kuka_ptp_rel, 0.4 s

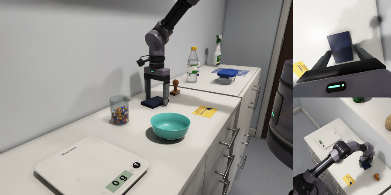R joints -1 66 71 -13 50 -93, 601 10 17, 0 0 -100, 99 -16 0, 93. Torso joints 230. Camera 182 671 306, 55 -77 -34, -82 -58 -1

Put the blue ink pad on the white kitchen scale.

PTP_REL {A1 0.01, A2 0.37, A3 -0.31, A4 0.01, A5 -0.05, A6 0.01}
GRIP(85.8)
